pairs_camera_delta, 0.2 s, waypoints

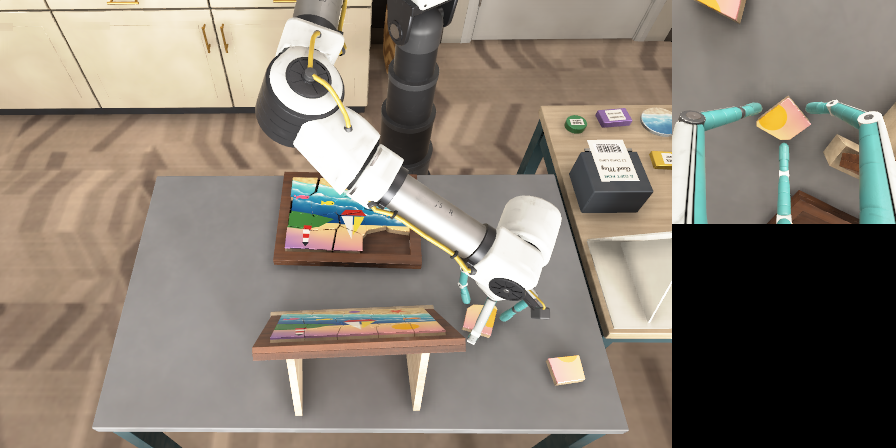R 267 172 960, 1 56 83, -100 2 1, 69, tips 0 -41 199, 35 20 199, -35 20 199. Base. Camera 1734, -2 -56 -83

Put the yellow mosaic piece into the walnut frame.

position x=+0 y=+0 z=+0 grip=-12 thumb thumb_x=+0 thumb_y=+8 thumb_z=+0 index index_x=-7 index_y=-4 index_z=+0 middle middle_x=+7 middle_y=-4 middle_z=+0 | base forward=+0 left=+0 turn_left=+0.0
